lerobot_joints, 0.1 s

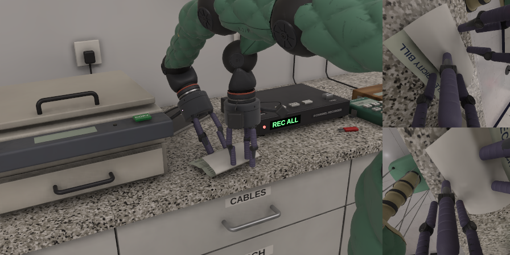R joints -32 57 27 67 -22 46 -53, 482 160 35, -7 -1 -100, 97 23 -7, 40. L joints 8 80 -8 51 -13 92 -74, 565 198 38, -60 -14 -79, -76 -18 62, 40. Torso joints 337. Camera -223 590 454, 85 -36 -38, -40 -91 -4
{"right_j1.pos": -32.3, "right_j2.pos": 57.1, "right_j3.pos": 26.8, "right_j4.pos": 67.1, "right_j5.pos": -21.7, "right_j6.pos": 45.8, "right_j7.pos": -53.0, "right_grip.pos": 39, "left_j1.pos": 7.9, "left_j2.pos": 80.5, "left_j3.pos": -8.0, "left_j4.pos": 51.2, "left_j5.pos": -12.5, "left_j6.pos": 92.2, "left_j7.pos": -74.1, "left_grip.pos": 39, "t1.pos": 337.4}

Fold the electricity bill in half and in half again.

{"right_j1.pos": -32.3, "right_j2.pos": 57.1, "right_j3.pos": 26.7, "right_j4.pos": 67.1, "right_j5.pos": -21.7, "right_j6.pos": 45.8, "right_j7.pos": -53.0, "right_grip.pos": 39, "left_j1.pos": 8.2, "left_j2.pos": 81.5, "left_j3.pos": -8.0, "left_j4.pos": 50.2, "left_j5.pos": -12.7, "left_j6.pos": 91.7, "left_j7.pos": -74.5, "left_grip.pos": 39, "t1.pos": 337.4}
